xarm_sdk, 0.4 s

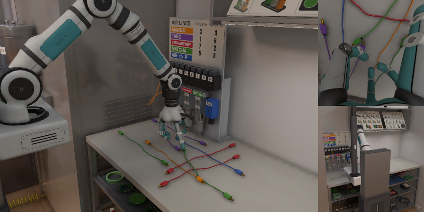R 616 -54 75, 6 1 -100, -80 60 -4, 28, tips 0 -22 133, 113 -37 129, 13 18 133, -13 18 133, -113 -37 129. Base. Camera -84 -932 594, 55 77 -32, 81 -58 0
arm.set_servo_cartesian([616.4, -53.5, 74.6, -177.7, 2.3, -126.6])
arm.set_gripper_position(152)
arm.move_thumb(0.0, -22.2, 132.7)
arm.move_index(112.8, -36.9, 129.2)
arm.move_middle(13.0, 18.0, 132.7)
arm.move_ring(-12.7, 17.9, 132.7)
arm.move_little(-113.2, -36.5, 128.7)
base.move(0.0, 0.0, 0.0)

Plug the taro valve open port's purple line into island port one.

arm.set_servo_cartesian([626.4, -56.6, 71.1, -180.5, 0.2, -109.8])
arm.set_gripper_position(151)
arm.move_thumb(0.0, -22.1, 132.7)
arm.move_index(113.4, -36.8, 128.7)
arm.move_middle(13.1, 18.2, 132.9)
arm.move_ring(-13.0, 17.3, 132.9)
arm.move_little(-113.1, -36.6, 128.8)
